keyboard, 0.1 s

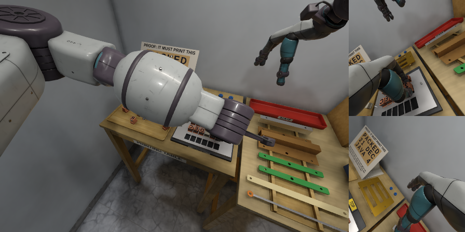R 343 233 458, 0 100 0, -5 0 100, 119, tips 21 -14 152, 30 130 154, 6 130 154. L 181 431 322, 2 100 9, -33 10 -94, 5, tips 22 -40 153, 24 -75 155, 9 -56 78. Base. Head -3 46. Camera 487, 0 72 70, 100 0 0

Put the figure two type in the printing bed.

L> f1 w1 x5
